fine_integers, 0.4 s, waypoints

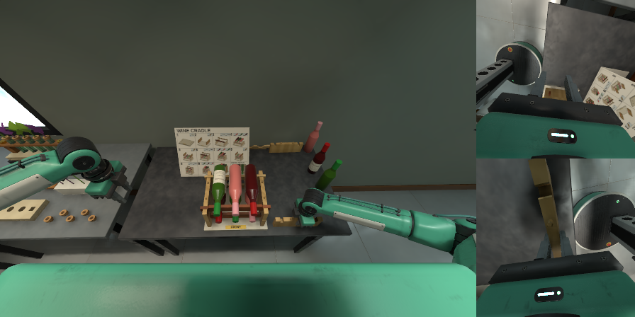R 398 -283 62, 0 0 -100, -100 -1 0, 18. L 400 399 321, 0 0 -100, 100 2 0, 38. Base. Head 0 49. Camera 132 1 827, 65 0 -76, 0 -100 0
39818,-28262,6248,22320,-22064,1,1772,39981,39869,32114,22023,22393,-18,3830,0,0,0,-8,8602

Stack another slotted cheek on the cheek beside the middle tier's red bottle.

40219,-27574,17833,26504,-16800,14,0,39988,39863,32119,22018,22387,-9,3830,-12,-2,0,14,8624
